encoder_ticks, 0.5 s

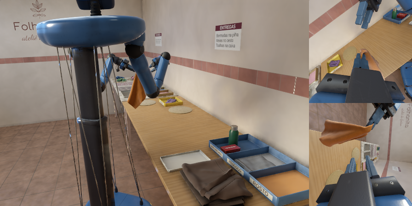R joints 9 27 116 54 -101 -124, 596 -114 483, 46 74 -50, 26 42 87, 32. L joints 2 30 108 58 -102 -76, 591 45 474, 27 -82 -50, -87 2 -50, 3. Torso joints 808. Base. Camera -1157 -808 720, 90 35 -28, 35 -94 -4
2147,2350,3368,2665,902,632,32,2066,2385,3282,2710,887,1184,3,808,0,0,2048

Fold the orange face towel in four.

2201,2366,3404,2716,847,658,32,2066,2393,3284,2712,883,1193,0,808,0,0,2048
